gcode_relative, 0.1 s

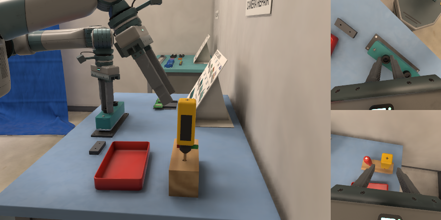R 757 -557 240, 49 -9 -87, -18 -98 0, 74. L 567 -139 85, 0 0 -100, -60 80 0, 28. Camera 695 -1205 402, 8 95 -30, 100 -9 0

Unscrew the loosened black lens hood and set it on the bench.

T2 G91 G1 X0.1 Y0.4 Z0.0 A0.0 B0.0 C11.9 S0.3
